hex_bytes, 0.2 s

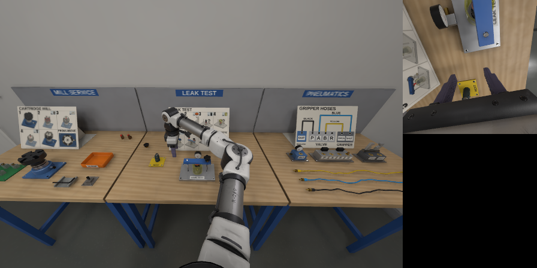R -148 509 572, -2 100 1, 1 1 -100, 59. Base. Head 0 34. Camera 629, 0 57 82, 100 0 0

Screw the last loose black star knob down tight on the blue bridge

6F679D86B7F18082AB759800800800800800
